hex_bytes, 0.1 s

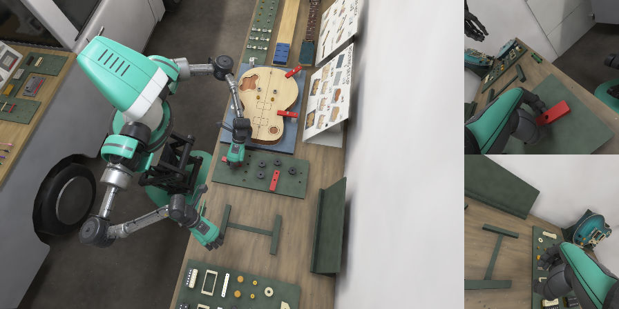R -155 1096 200, 0 100 1, 79 1 -62, 28, tips 15 25 124, 21 68 125, 4 69 125, -12 69 122, -27 71 109. L -94 1288 575, 0 100 0, 33 0 94, 19, tips 14 -29 124, 24 -62 126, 6 -63 125, -10 -40 59, -21 -40 54. Base. Camera 1303, -7 90 43, 100 8 0

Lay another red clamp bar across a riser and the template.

800800800800800800B4E8008008008008008008008008008008008008008008007FC80377F800800800F4B8108058048008008008008008008008008007FE7FD7F3800800800
